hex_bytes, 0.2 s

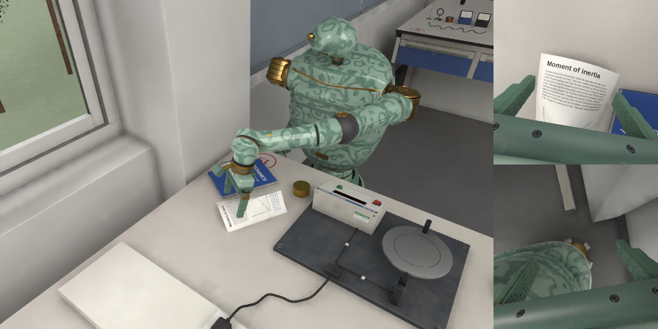R 128 1123 1364, -19 95 -26, -81 0 59, 110. L -41 766 854, -21 97 -8, -36 0 93, 110. Camera 1625, 0 59 81, 100 0 0

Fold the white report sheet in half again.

8008008008008008000007E7817885811804822008
